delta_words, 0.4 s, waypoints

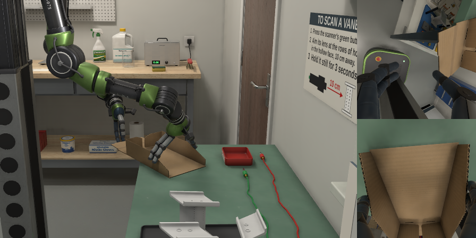R -13 536 1367, -12 98 16, -77 1 -63, 126, tips 0 -97 131, 12 96 133, -12 96 132. L -245 578 1683, 19 82 -54, 25 -58 -78, 68, tips 0 42 145, 12 -44 147, -12 -44 147. Base. Camera 1397, 0 28 96, 100 0 0

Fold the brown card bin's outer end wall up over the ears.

R left 1 down 3 tipaway 0t500501501i500499501m500499501 L right 16 down 17 near 20 tipaway 1 ccw 1 tipleft 1 open 12t500507500i500495500m500496500 B500500500
